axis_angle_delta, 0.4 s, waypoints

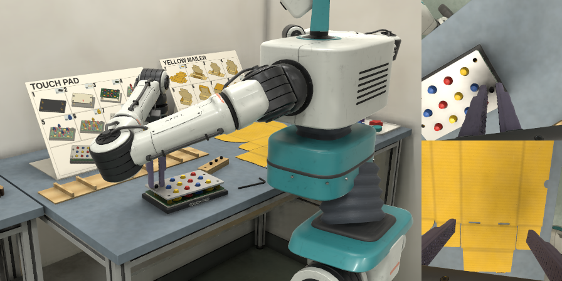R 332 -347 949, 0 0 -100, -97 23 0, 126. L 385 223 877, 1 1 -100, 56 83 1, 16. Base. Camera -446 1027 1354, 60 -74 -30, -78 -63 0

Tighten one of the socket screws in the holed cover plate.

left position: 0.0 0.0 0.0; rotation: 0.35 -0.07 -0.93 0.1; gripper: 0.9
base: 0.0 0.0 0.0
